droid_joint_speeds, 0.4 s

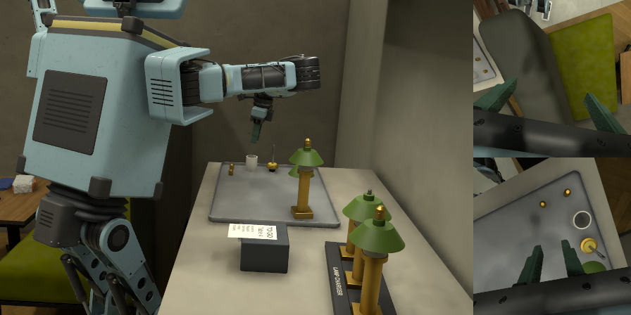R joints 115 44 -106 99 -80 72 -57, 496 -204 971, -2 16 -99, 95 32 4, 31. L joints 4 139 36 119 138 -79 46, 353 249 1214, 0 0 -100, 0 100 0, 110. Torso joints 472. Base. Camera -956 -1034 1382, 81 51 -28, 54 -84 4

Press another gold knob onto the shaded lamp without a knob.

[0.33, -0.59, -0.66, 0.04, 0.18, -0.44, 0.09, 0.72, -0.02, 0.00, -0.01, 0.00, -0.01, 0.01, 0.00, 0.00, 0.004, 0.000, 0.000, 0.000]
